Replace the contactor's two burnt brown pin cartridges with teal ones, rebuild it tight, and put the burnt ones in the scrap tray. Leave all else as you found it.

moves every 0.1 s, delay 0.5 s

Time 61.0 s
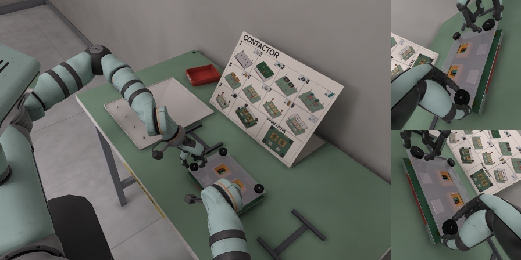C544 R521682364499600500547500588020t513517604i513562605m505537557e511639269 L497682399500600500400500498019t512482604i512439605m505463562e423622452

Lt500495500i500505500
Lt500501500i500505500
Lt501498499i501503499
Lt501493498i501507498m500500498
Lt501491498i502508497m500500497
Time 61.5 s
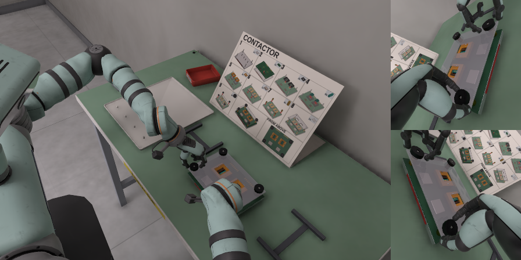C544 R521682364499600500547500588021t513516604i513563605m505536562e511639269 L497682399500600500400500498014t512480604i512442605m505463562e423622452

hold
Li501507498m500500497
Lm500500497
hold
Lm500500497
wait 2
Lm500500498
hold
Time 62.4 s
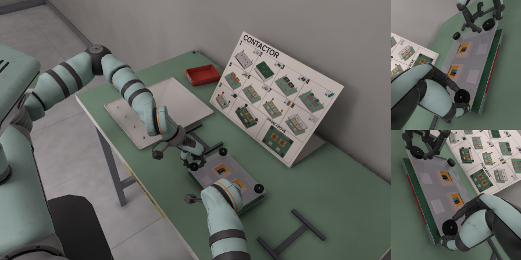C544 R521682364499600500547500588021t513516604i513563605m505536562e511639269 L497682399500600500400500498012t513479604i513444605m506463558e423622452

hold
Lm500499499
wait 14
L499498500500496500500
L499498500500490500500
L498498500500486500500
L499498500500485500500
L499498499500485499500
